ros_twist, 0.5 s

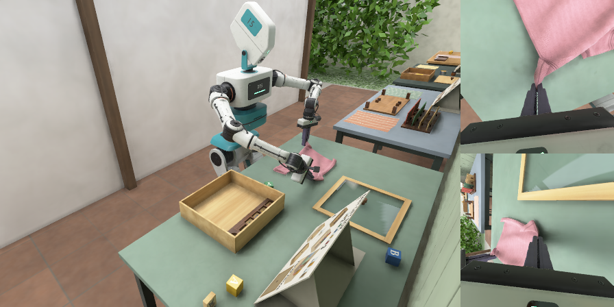R 577 -127 29, 2 72 -69, 1 -69 -72, 2. L 375 176 39, -1 -4 -100, -28 -96 4, 4. Base. Camera 1051 -1226 801, -60 64 -48, 74 67 -3

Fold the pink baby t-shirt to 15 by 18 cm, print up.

right_twist: {linear: {x: 0.000, y: 0.000, z: 0.000}, angular: {x: 0.00, y: 0.00, z: 0.00}}
right_gripper: {position: 0.000}
left_twist: {linear: {x: -0.020, y: 0.013, z: 0.000}, angular: {x: -0.05, y: 0.02, z: 0.11}}
left_gripper: {position: 0.000}
cmd_vel: {linear: {x: 0.000, y: 0.000}, angular: {z: 0.000}}
